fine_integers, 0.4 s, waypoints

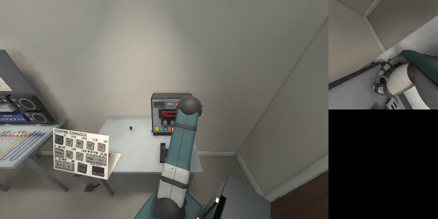R 281 -551 98, 65 -72 -24, -45 -11 -89, 22, tips 17 29 124, 22 63 125, 4 69 124. Base. Head -50 36. Camera -4 106 808, 52 -62 -58, -77 -64 0
28140,-55129,9787,-12651,19544,-18075,2211,1675,2896,12421,2192,6344,12478,443,6870,12439,0,0,0,-8719,6220

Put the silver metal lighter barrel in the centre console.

28167,-55081,9779,-12644,19516,-18074,2041,1667,2789,12422,2189,6448,12480,430,6978,12448,4,0,-2,-8741,6220
